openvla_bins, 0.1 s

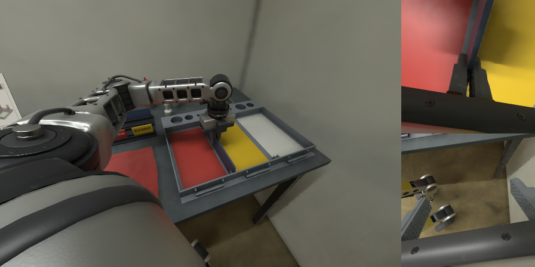R 354 102 163, -25 29 92, 89 -30 33, 110. L 55 28 520, 0 75 66, 94 -23 26, 5. Base. Head 42 42. Camera 1231, 0 -74 -67

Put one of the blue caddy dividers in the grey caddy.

128 128 128 128 128 128 255 128 128 128 128 128 128 78 128 128 128 128 128
